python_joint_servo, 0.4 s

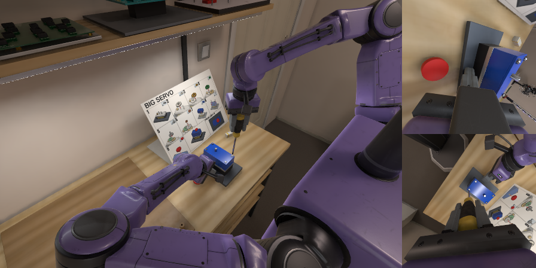R joints 154 15 52 109 -8 -81 118, 385 -31 1107, 0 0 -100, 58 81 0, 30. L joints 107 48 51 121 -66 -29 68, 418 46 889, 7 -63 -77, 8 -77 64, 0. Torso joints 751. Base. Camera 108 388 1523, 54 -49 -68, -67 -75 1
right.servo_j([2.692, 0.262, 0.904, 1.911, -0.147, -1.416, 2.065])
right.gripper.move(0.030)
left.servo_j([1.861, 0.836, 0.896, 2.116, -1.161, -0.498, 1.195])
left.gripper.move(0.000)
torso.move(0.751)
base.move(0.000, 0.000, 0.000)

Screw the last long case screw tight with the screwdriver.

right.servo_j([2.425, 0.410, 1.161, 1.906, -0.343, -1.626, 1.227])
right.gripper.move(0.020)
left.servo_j([1.854, 0.827, 0.893, 2.109, -1.166, -0.495, 1.195])
